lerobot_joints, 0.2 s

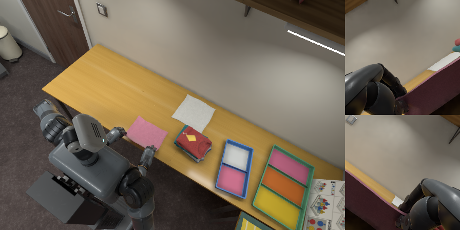R joints -35 36 -42 119 -98 -32 113, 348 -81 900, 62 15 -77, 76 8 64, 0, tips 15 40 123, 24 51 125, 6 52 125, -13 47 121. L joints 20 64 -101 122 -70 -82 127, 338 122 901, 64 -12 -76, -76 2 -64, 0, tips 15 -41 122, 24 -52 123, 6 -51 126, -13 -48 121. Torso joints 739. Base. Camera -24 -319 2115, 48 18 -86, 52 -85 11
{"right_j1.pos": -35.4, "right_j2.pos": 36.0, "right_j3.pos": -41.8, "right_j4.pos": 118.6, "right_j5.pos": -98.1, "right_j6.pos": -31.9, "right_j7.pos": 113.2, "right_grip.pos": 0, "right_thumb_x.pos": 14.9, "right_thumb_y.pos": 40.0, "right_thumb_z.pos": 123.4, "right_index_x.pos": 23.8, "right_index_y.pos": 51.0, "right_index_z.pos": 125.1, "right_middle_x.pos": 5.6, "right_middle_y.pos": 51.8, "right_middle_z.pos": 125.4, "right_ring_x.pos": -12.6, "right_ring_y.pos": 47.5, "right_ring_z.pos": 120.5, "left_j1.pos": 19.6, "left_j2.pos": 64.0, "left_j3.pos": -100.7, "left_j4.pos": 122.4, "left_j5.pos": -69.6, "left_j6.pos": -81.7, "left_j7.pos": 126.8, "left_grip.pos": 0, "left_thumb_x.pos": 14.5, "left_thumb_y.pos": -41.0, "left_thumb_z.pos": 122.1, "left_index_x.pos": 24.0, "left_index_y.pos": -52.3, "left_index_z.pos": 123.3, "left_middle_x.pos": 5.6, "left_middle_y.pos": -51.0, "left_middle_z.pos": 125.5, "left_ring_x.pos": -12.6, "left_ring_y.pos": -47.9, "left_ring_z.pos": 121.2, "t1.pos": 738.8, "forward.pos": 0.0, "left.pos": 0.0, "turn_left.pos": 0.0}

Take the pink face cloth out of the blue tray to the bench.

{"right_j1.pos": -38.1, "right_j2.pos": 29.0, "right_j3.pos": -39.8, "right_j4.pos": 122.4, "right_j5.pos": -82.8, "right_j6.pos": -26.9, "right_j7.pos": 92.2, "right_grip.pos": 0, "right_thumb_x.pos": 22.9, "right_thumb_y.pos": 78.0, "right_thumb_z.pos": 102.4, "right_index_x.pos": 21.9, "right_index_y.pos": 26.4, "right_index_z.pos": 112.5, "right_middle_x.pos": 5.6, "right_middle_y.pos": 38.6, "right_middle_z.pos": 118.4, "right_ring_x.pos": -12.2, "right_ring_y.pos": 48.2, "right_ring_z.pos": 120.9, "left_j1.pos": 21.4, "left_j2.pos": 67.0, "left_j3.pos": -98.7, "left_j4.pos": 128.0, "left_j5.pos": -62.1, "left_j6.pos": -78.6, "left_j7.pos": 122.9, "left_grip.pos": 0, "left_thumb_x.pos": 21.9, "left_thumb_y.pos": -74.0, "left_thumb_z.pos": 103.7, "left_index_x.pos": 22.1, "left_index_y.pos": -34.0, "left_index_z.pos": 113.8, "left_middle_x.pos": 5.6, "left_middle_y.pos": -37.6, "left_middle_z.pos": 118.6, "left_ring_x.pos": -12.7, "left_ring_y.pos": -47.8, "left_ring_z.pos": 121.2, "t1.pos": 738.8, "forward.pos": 0.0, "left.pos": 0.0, "turn_left.pos": 0.0}
